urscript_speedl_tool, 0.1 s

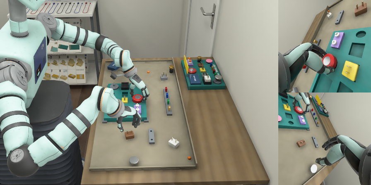R -48 725 783, 0 100 0, 85 0 53, 40, tips 12 13 104, 18 65 105, 4 65 105. L -13 820 1086, -5 100 4, -87 -6 48, 43, tips 13 -8 105, 17 -64 105, 3 -63 105. Base. Camera 1670, -1 59 81, 100 1 0

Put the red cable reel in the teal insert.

speedl(in_tool([0.000, 0.000, 0.000, 0.00, 0.00, 0.00]), a=5) # right
rq_move(131) # right
set_thumb([0.000, 0.000, 0.000]) # right
set_index([0.000, 0.000, 0.000]) # right
set_middle([0.000, 0.000, 0.000]) # right
speedl(in_tool([-0.004, 0.011, 0.014, 0.19, 0.06, 0.00]), a=5) # left
rq_move(166) # left
set_thumb([0.000, 0.000, 0.000]) # left
set_index([0.000, 0.000, 0.000]) # left
set_middle([0.000, 0.000, 0.000]) # left
set_base([0.000, 0.000, 0.00])
